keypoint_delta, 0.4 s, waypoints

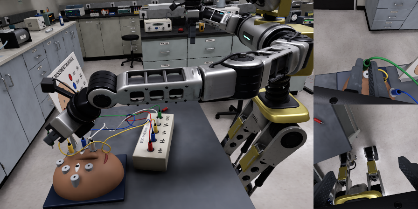R 147 210 1003, 0 100 0, 6 0 100, 110. L -272 311 429, -75 65 15, 23 4 97, 11. Base. Camera 487, -2 48 88, 100 5 0

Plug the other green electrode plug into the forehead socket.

R500500500500500500500500500 L491545498497498488503501510 B500500500
